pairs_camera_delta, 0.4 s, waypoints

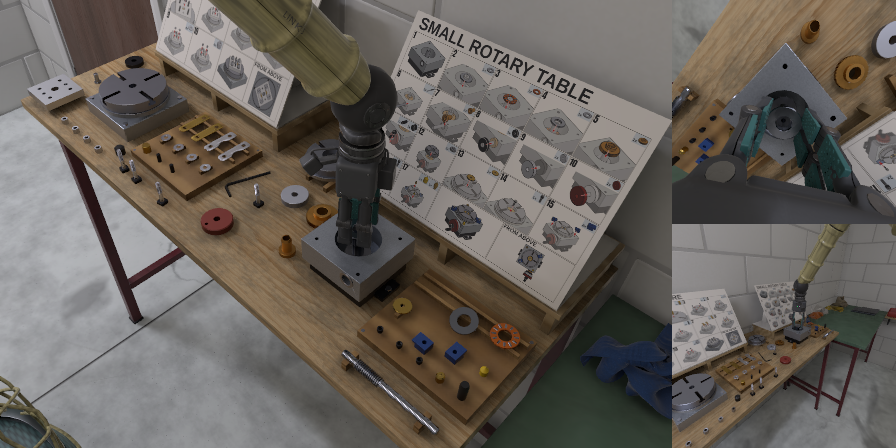R 35 0 954, 0 70 71, 26 -69 68, 40. Base. Camera 1650, 0 -70 -71

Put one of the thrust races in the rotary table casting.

position x=+0 y=+9 z=+8 grip=-10 | base forward=+0 left=+0 turn_left=+0.0
